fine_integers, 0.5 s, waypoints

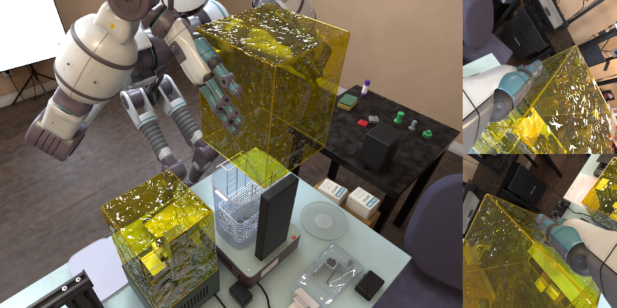R 762 -236 593, 32 89 -33, 57 -45 -68, 36, tips 73 128 92, 38 178 119, 6 191 125. L 759 -163 599, 38 -90 -23, -74 -44 50, 36, tips 71 -128 92, 38 -178 119, 6 -191 124. Camera 1220 -683 934, -55 49 -68, 66 75 1
76176,-23558,59339,-19298,-4130,-7370,3626,7290,12763,9235,3817,17798,11871,597,19059,12478,75884,-16268,59918,18290,-5950,9912,3616,7103,-12827,9245,3777,-17849,11858,619,-19117,12389

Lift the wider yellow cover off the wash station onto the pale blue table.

69862,-10774,59162,-19129,-4238,-7423,2116,7690,12463,9335,3587,17240,12389,865,17630,13892,69444,-6067,59621,17761,-6645,9390,2051,7437,-12675,9284,3704,-17234,12487,733,-17711,13900
